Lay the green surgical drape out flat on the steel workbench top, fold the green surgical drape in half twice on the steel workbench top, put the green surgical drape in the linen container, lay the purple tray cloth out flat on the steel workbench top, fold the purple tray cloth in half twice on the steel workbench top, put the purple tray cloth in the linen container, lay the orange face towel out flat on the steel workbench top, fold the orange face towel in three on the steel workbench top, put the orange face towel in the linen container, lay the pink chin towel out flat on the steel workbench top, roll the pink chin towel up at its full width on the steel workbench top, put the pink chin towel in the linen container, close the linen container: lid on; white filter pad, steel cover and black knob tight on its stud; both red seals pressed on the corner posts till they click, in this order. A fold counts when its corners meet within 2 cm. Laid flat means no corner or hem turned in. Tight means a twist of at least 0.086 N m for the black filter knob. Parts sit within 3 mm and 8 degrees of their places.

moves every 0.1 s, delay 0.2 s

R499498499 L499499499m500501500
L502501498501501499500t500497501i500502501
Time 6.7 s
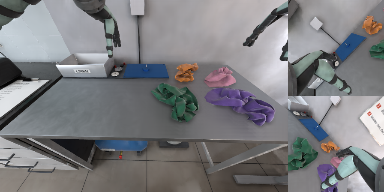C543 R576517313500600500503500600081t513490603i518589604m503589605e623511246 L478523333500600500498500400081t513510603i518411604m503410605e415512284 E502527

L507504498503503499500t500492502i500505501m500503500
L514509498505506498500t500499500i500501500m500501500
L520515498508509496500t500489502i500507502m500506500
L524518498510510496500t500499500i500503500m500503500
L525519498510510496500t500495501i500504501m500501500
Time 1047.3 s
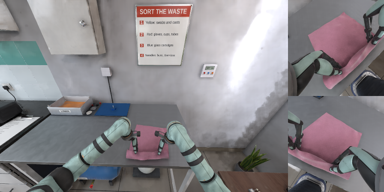C529 R525637331462581455515553583000t512531606i515542605m503543606e574619271 L490638332520580444486445417000t512467606i519455606m503454606e426608285 E501527

hold
R500499499
hold
L500499499
hold
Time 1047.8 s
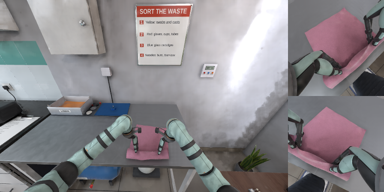C529 R525638331461576448514561578000t512531606i515542605m503543606e576616276 L490638334519576438487439422000t512467606i519455606m503454606e429605289 E501527

L500499500
L500499501
R500500499 L500499502
R500501500 L501500503
R500502500 L501501504
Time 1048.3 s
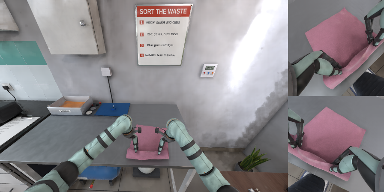C529 R525639332461576448514561578000t512531606i515542605m503543606e575616275 L490638334519576438487439422000t512467606i519455606m503454606e429605289 E501527

R500502499 L501501504
R500502498 L501501504
R500502497 L501501503
R499502497 L501502503
R499502497 L501502502
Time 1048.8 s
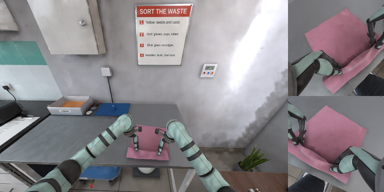C529 R525640332461576448514561578000t512531606i515542605m503543606e575616275 L490640337519576438487439422000t512467606i519455606m503454606e431604290 E501527

R500501497
hold
L499499499
hold
hold
hold
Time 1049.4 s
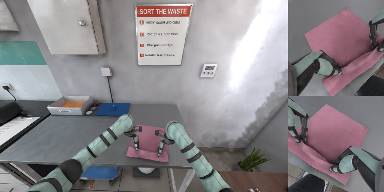C529 R525642331461576448514561578000t512531606i515542605m503543606e575617274 L491641338519576438487439422000t512467606i519455606m503454606e432604290 E501527

hold
L500498498
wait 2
L499498498
L499498497
R499498498501500500500 L499498495502500500500
R499499497502500500500 L499498494
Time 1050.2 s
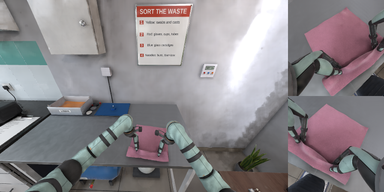C529 R525642331461576448514561578000t512531606i515542605m503543606e575617274 L490641337519576438487439422000t512467606i519455606m503454606e432604290 E501527

R500499497503500499500 L499499494502500499500
L500499494502500499500
R500498498502500500500 L500498495502500500500
hold
L500499498
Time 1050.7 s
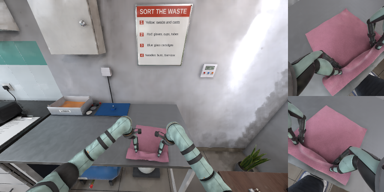C529 R525642330462578451514558580000t512531606i515542605m503543606e575618273 L490641335520578441486442419000t512467606i519455606m503454606e429606288 E501527

R500499499
hold
hold
R500498499502500499500 L499498498503500499500
R500498499505500499500 L499498498506500499500
R500499499509500498500t503518493i501490496m501495497 L499499499510500498500t502483493i498511495m501506497
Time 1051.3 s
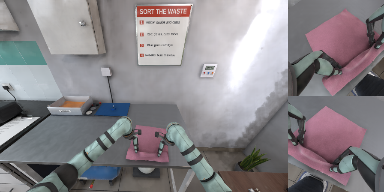C529 R525642330461578452514557581000t512531606i515542605m503543606e576618272 L490641335520579441487443419000t512467606i519455606m503454606e429607287 E501527

R500499500512500498500t502510497i502497499m501498499 L500500500514500498500t501492497i499505498m500504499
R500498501513500498500t501500499i502507501m501505500 L500499500515500497500t501502499i499497499m500498499
R500499502513500498500t501502499i501502500m501501499 L500499500515500497500t501500499i500500499m500501499
R501499503512500498500t500497499i501509500m500506499 L501499501514500498500t501505499i500495499m500495499
R502499504510500498500t500499499i500502499m500502499 L501499502512500498500t501502499i500498499m500499500
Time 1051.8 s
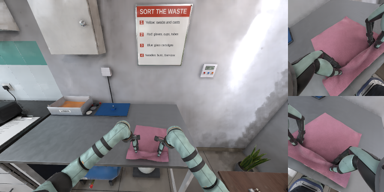C529 R525642331464587466516542589000t513531605i517544606m503545606e577621268 L490641335523588459485461409000t512467605i518455606m503454606e425611282 E501527

R501499506509500499500t500495499i500505499m500505500 L500499503509500498500t500507499i500494499m500494500
R501498506507500499500t500498500i500501499m500502500 L501499504507500499500t500503500i500497500m500498500
R501498503500500500500t500495500i500504500m500505500 L501498502502500500500t500506500i500495501m500495500
R501498501493500501500 L500498500496500500500m500496500
R500497500488501502500t500494500i500505500m500505500 L500497499491500501500t500505500i500495500m500495500
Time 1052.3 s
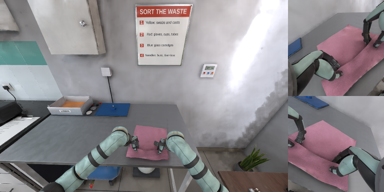C529 R526642335467593483517524596009t513529604i518550605m504550605e579622265 L490641338526594477484481403010t513472604i518449605m503449605e423615276 E501527

R499496498485500503500t500497500i500503500m500503500 L500496498489500502500t500502500i500497500m500497500
R500495497485500503500t500494500i500505500m500505500 L500496497489500502500t500504500i500496500m500496500
R500495496486500502500t500497500i500503500m500503500 L500496497490500502500
R499496495492500501500t500492500i500508500m500507500 L499497495494500502500t500507500i500493500m500493500
R499498492t500497500i500503500m500502500 L499498492499500500500t500503500i500498500m500498500
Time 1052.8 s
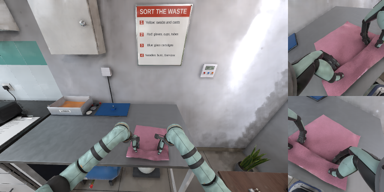C529 R526641334463584461516547587022t512522604i518557605m503557605e576618272 L490640337523589461484464408022t513478604i518443605m503443605e426611282 E501527

R498498488506500499500t500493500i500507500m500507500 L498498489505500499500t500507500i500493500m500493500
R497498484512500498500t500497500i500502500m500502500 L497498486509500499500t500502500i500498500m500498500
R497498484513500498500t500492500i500507500m500508500 L498498486510500498500t500507500i500493500m500493500
R497498486513500498500t500498500i500502500m500502500 L498499488510500498500t500502500i500498500m500498500
R498499491513500498500t500493500i500507500m500507500 L499501492509501498500t500507500i500493500m500493500
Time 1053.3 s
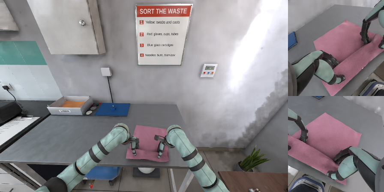C529 R525640329464586465516543589035t512516604i518564605m503563605e577621267 L490640333524591465484468407035t513484604i518437605m503437605e423613278 E501527

R499501495512500498500t500490500i500510500m500510500 L500502496509501499500t500511500i500490500m500490500e498509485
R500504497511500498500t500488500i500512500m500512500 L500503498508500499500t500512500i500488500m500488500
R500505497510500498500i500508500 L500504498507500498500
R500504498508500498500m500504500 L499503497505500499500
R500503498506500499500 L499501498504500500500
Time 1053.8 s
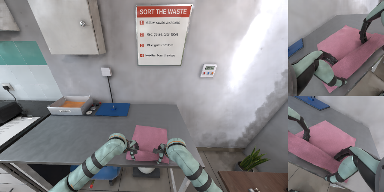C529 R524641326467593486518521596057t512505604i518575605m503575605e581625258 L489641330526595481483485403056t512495604i518426606m503426605e420618270 E501527

L500501499
hold
hold
hold
hold
R500500499
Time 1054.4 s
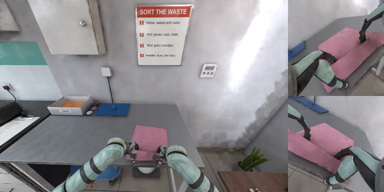C529 R525643326469595495518511598066t512500604i518578605m503578605e583625256 L489643330527595487483492402064t512499604i518422605m503422605e419619267 E501527

R500500498 L500499498
R500500496 L500499496
R500501495 L500500494
R500500494 L500500493
R500500493 L500500492
R499500492m499499501 L500500491m500501501
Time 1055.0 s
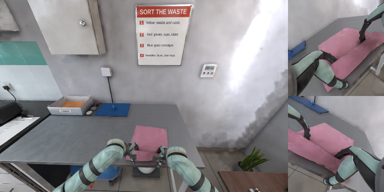C529 R525643325469595495518511598066t512500604i518578605m504580605e583625255 L489643329527595487483492402065t512499604i518422605m503421605e418620266 E501527

R499500492 L500499490
R500500491m499498501 L501499489
R500500490 L501500489
R500500490 L500500488m500502500
R499501490m499498500 L500500488
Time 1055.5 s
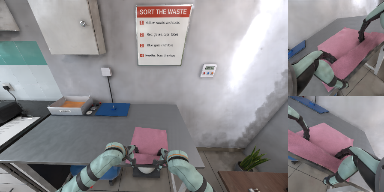C529 R525643321469595495518511598067t512500604i518578605m504580605e583626252 L489643324527595487483492402065t512499604i518422605m504421606e418621263 E501527

R499501491 L500500490
R500501493 L500500493
R500500496 L500500496
Rm500498501
hold
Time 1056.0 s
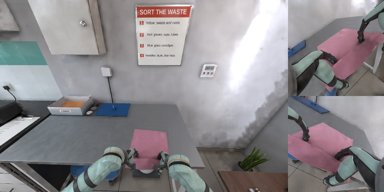C529 R524643318469595495518511598066t512500604i518578605m503579605e583627249 L489643320527595487483492402065t512499604i518422605m504422605e417622260 E501527

hold
Lm499501500
Rm499500500
R500501498501499500500t501499500i500501500m499501500 L500500498501500499500t500501500i500499500m499500500
R500502497504498499500t501500500m499500500 L500500497503500499500i500500499m499500500
R501503495507496499500t500497500i500503500m499504500 L500502495507499499500t500503501i500497500m499497501
R502504494510494499500t500500501i500501500m499502500 L500503494510499499500t500500501i499500500m500499500
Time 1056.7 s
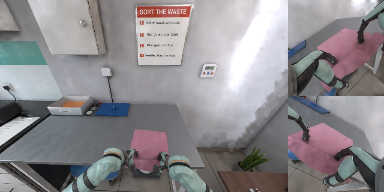C529 R524643317469595497517509598066t513500604i518579605m503578605e584627248 L489643319528595489483494402065t512500604i518421605m503422605e416622259 E501527

R502505494513494498500t500496500i500504500m500506500 L499504494511500499500t500504500i500495500m500494500
R502506495514494498500t500499500i500501500m500503501 L499505496512500498500t500502500i500498500m500496500
R502506496514494498500t500497500i500503500m500506501 L499505497513501498500t500504500i500496500m500495500
R502506497514495498500i500501500 L499505498514503498500i500499500
R502507497514495499500t500498500i500502500 L498506498515504498500i500499500m500497500
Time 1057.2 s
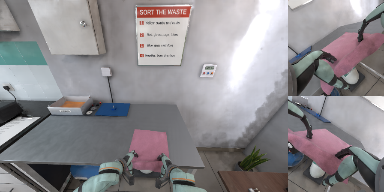C529 R525645316472595516507486599073t513497604i518582605m504583605e593625243 L489645318530595508484514402074t512503605i518418605m503416605e413624251 E501527

R502507497515496499500 L498506498515504498500m500499500
R502506497515496499500m499500500 L498505498515504498500m500501500
R501506498515496499500m499499499e507497489 L498505498516503498500m500502500
R501506499515497499500m500498499e504499489 L499506499515503497500
R501506499515498499500e500501486 L499506500515503497500
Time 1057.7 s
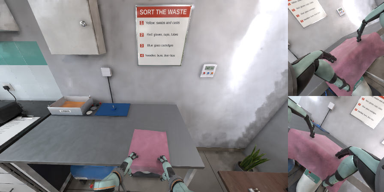C529 R526649316473588539498459591079t513495604i518584605m503587606e600623236 L488649318534588532478541412078t512505605i518416605m503414605e408624241 E501527

R501505499512498500500m500498500 L499504500512502498500
R500503499509498500500m500498500 L500503499509501499500m500501500
Rm500497501 L500501499505501499500
hold
R500500500500500500500m500497501
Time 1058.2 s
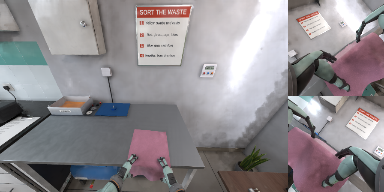C529 R526651316472577557494439579078t513495604i518584605m503586605e600623230 L488652318539578549476560424077t512505605i518416605m503415605e411626230 E501527

hold
L500499500
Rm500496500
hold
L500500501
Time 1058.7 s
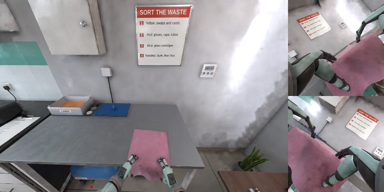C529 R526651316472577557494439579078t513495604i518584605m503586605e600623230 L488652318539577550476561424077t512505605i518416605m503415605e412626229 E501527

hold
Rm500496501
hold
Rm500495501
hold
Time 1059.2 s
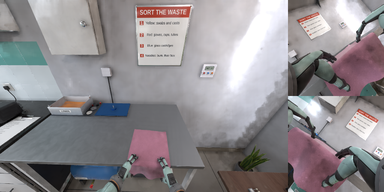C529 R526651316472577557494439579078t513495604i518584605m503585605e600623230 L488652319539577550476561424077t512505605i518416605m504415605e412626230 E501527

Lm500502501
hold
Rm501495501
hold
hold
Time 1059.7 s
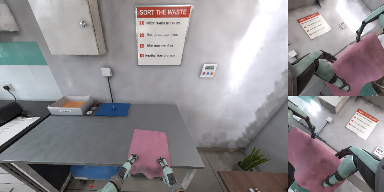C529 R526651316472577557494439579078t513495604i518584605m503585605e600623230 L488652319539577550476561424077t512505605i518416605m504415605e412626229 E501527

Rm500495501
R500500500
Rm499494500 Lm500503500
hold
R500500500
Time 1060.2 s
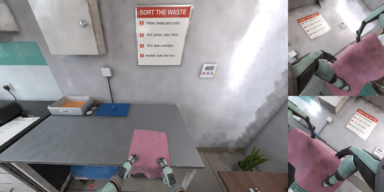C529 R527651316472577557494439579077t513495604i518584605m504585606e600623230 L488652319539577550476561424077t512505605i518416605m504415605e412626229 E501527

hold
Lm499503500
hold
hold
Rm500496501
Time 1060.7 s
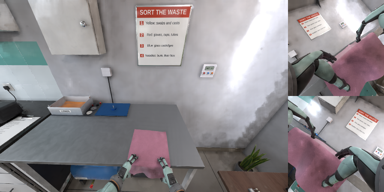C529 R526651316472577557494439579077t513495604i518584605m504584605e600623230 L488652319540577550476561424077t512505605i518416605m503415605e412626229 E501527

hold
hold
Lm500503501
hold
R500499500498500500500m499496501 L500499500499499500500
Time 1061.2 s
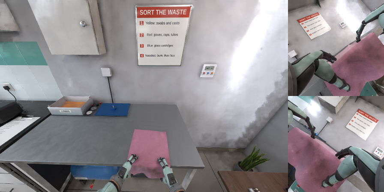C529 R526651316472577557494439579077t513495604i518584605m504584605e600623230 L488652319539577550476561424077t512505605i518416605m503416605e412626230 E501527

R500498500496500500500 L501498500496498500500e495498508
R500497500492501500500 L501496500492497501500e492496515
R500495500487501501500m499496500 L501494500488496502500
R500494500485501501500 L502493499485496503500m500503500
R499493499484501500500 L503493499484495503500
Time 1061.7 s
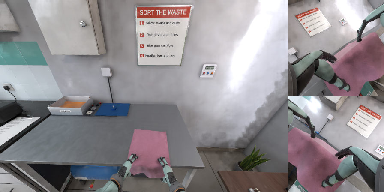C529 R527650316472581551494446584077t513495604i518584605m503584606e601623231 L488651318537581545478554419077t512505605i518416605m503416606e410625233 E501527

R499493500484502500500 L503493500484495503500
R499493501484503501500m500496500 L502493501484496502500
R499492502483503501500 L502492502484496501500
R498491503483503501500e492501520 L502492503484496501500
R498492504484503502500 L502492504484496501500
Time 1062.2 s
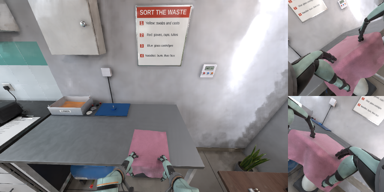C529 R526647315472592527499472596077t513495604i518584605m503584605e600622238 L489647318531593522484527405077t512505605i518416605m504415605e413626242 E501527

R498493504484504502500m500498501 L502492504484496501500
R499494504486504501500m500500501 L502494504486497501500e514501518
R499496505489503501500m500501501 L501496505489497500500
R498498508492502500500m499502500 L500497507493498500500m500499500
R498499512496501500500m499503500 L500499510496499501500
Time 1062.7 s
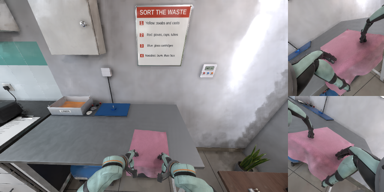C529 R525644317470595500506502600075t513495604i518584605m504580605e593624249 L490644319529595496491498400075t512505605i518416605m504419605e422627253 E501527

R498500516498501500500m499504500 L500499515498498500500m499497500
R499500520499502500500m499504500 L500499518499498500500m499496501
R500500522499502500500m499505500 L500499520
R500500522 L500500520499499500500m499496500
R500500521499501500500m500504500 L500500518499498500500m499497500
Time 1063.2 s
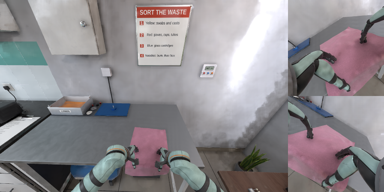C529 R525643325470595497508506599076t513495604i518584605m503582605e590623255 L490643326529595492494494400076t512505605i518416605m504418605e425626258 E501527

R499500519 L500501517
R499500518500501500500 L500501516m499497500
R499500517500502500500 L499501515499499500500
R500500517m499502501 L499501514
R500500516 L499501514
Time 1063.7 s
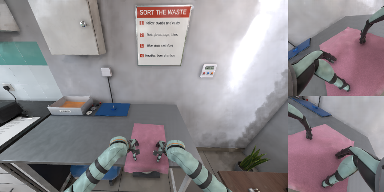C529 R524643335470595496510507599078t513495604i518584605m504585605e586621263 L490643336529595492496493400077t512505605i518416605m504416605e427623265 E501527

R499500515e499494512 L499500514500499500500
R499500515500501500500 L499500513
R500501513m499501500 L500500511
R500501509 L500500508
R500500505m499501500 L500500504
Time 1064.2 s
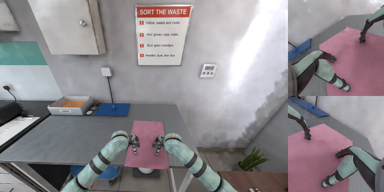C529 R524643344470595496511507599078t513495604i518584605m503585606e584618269 L489643344529595492497493400077t512505605i518416605m503415605e429621270 E501527

Rm499501500
L500500500
hold
Lm499499500
L500500498
R500500498m499500500 L500500497
R500500495m500500499 L500500495m499500501
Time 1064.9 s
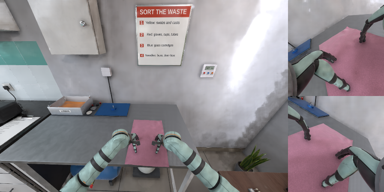C529 R524643346470595496511507599078t513495604i518584605m503585605e584617271 L489643345529595492497493400077t512505605i518416605m503415605e429620272 E501527

R500500493m500499500 L499500492
R500500492 L499500490m500503501
R499500492 L500501489
R499500493 L500501491m500504500
R500500495m500498501 L499500494m500505500
